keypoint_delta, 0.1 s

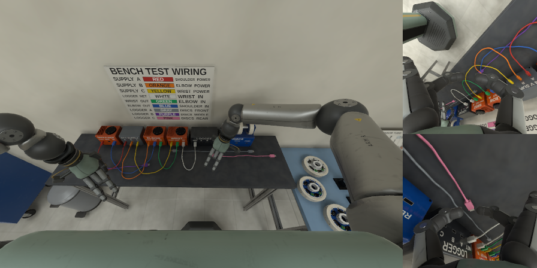R 85 661 391, -18 98 2, -43 -6 -90, 22, tips 0 -21 129, 23 103 129, 0 19 131, -23 101 131. L -390 540 220, 17 98 5, -56 5 83, 15, tips 0 17 129, 23 -102 130, 0 -16 131, -23 -103 129. Base. Head 0 51. Camera 702, 0 78 63, 100 0 0

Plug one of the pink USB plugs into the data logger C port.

R499514505497500492508500498t500501500i500500500m500499500r500503497 L500500500502500497497500504t500500500i500499499m500500500r500501501 B500500500 E500499
